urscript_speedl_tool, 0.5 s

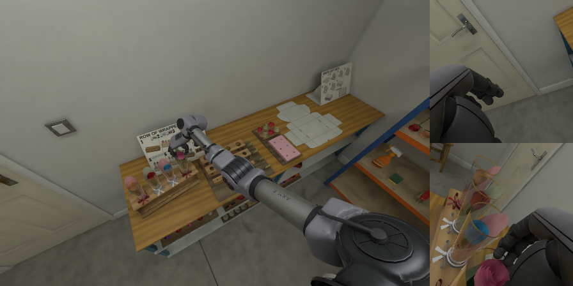R -182 719 489, -1 100 0, -99 -1 -17, 38, tips 15 20 124, 23 73 125, 5 73 126, -12 41 59, -27 39 53. L -475 691 -131, 0 100 0, 74 0 -67, 96, tips 15 12 123, 26 -105 124, 5 -106 125, -16 -106 122, -40 -102 103. Base. Head -48 52. Camera 1024, 0 79 61, 100 0 0

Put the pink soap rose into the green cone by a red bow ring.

speedl(in_tool([0.000, 0.000, 0.000, 0.00, 0.00, 0.00]), a=5) # right
rq_move(144) # right
set_thumb([-0.001, -0.017, 0.002]) # right
set_index([0.000, 0.010, 0.001]) # right
set_middle([0.000, 0.009, 0.003]) # right
set_ring([0.000, 0.000, 0.000]) # right
set_little([0.000, 0.000, 0.000]) # right
speedl(in_tool([0.000, 0.000, 0.000, 0.00, 0.00, 0.00]), a=5) # left
rq_move(0) # left
set_thumb([0.000, 0.000, 0.000]) # left
set_index([0.000, 0.000, 0.000]) # left
set_middle([0.000, 0.000, 0.000]) # left
set_ring([0.000, 0.000, 0.000]) # left
set_little([0.000, 0.000, 0.000]) # left
set_base([0.000, 0.000, 0.000])
set_head([0.00, 0.00])
